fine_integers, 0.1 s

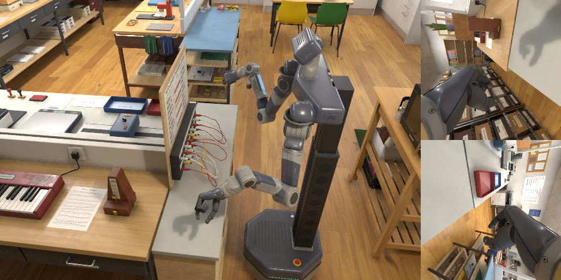R 429 -570 190, 23 -67 -71, 95 33 0, 12, tips 15 28 125, 15 66 126, 6 44 75, -9 40 66, -22 39 59. L 446 560 190, 25 66 -71, -93 36 0, 13, tips 15 -27 125, 15 -67 125, 6 -43 74, -10 -40 66, -22 -39 59. Base. Camera 316 1390 1222, 9 -79 -61, -99 -11 -1
42898,-57002,18958,14148,19885,-5870,1218,1474,2757,12468,1536,6555,12551,574,4393,7456,-948,4035,6574,-2153,3938,5938,44615,56031,18965,-13840,20048,5675,1307,1536,-2691,12452,1543,-6650,12516,619,-4344,7401,-1004,-3997,6589,-2171,-3921,5922,0,0,0

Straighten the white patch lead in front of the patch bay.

done
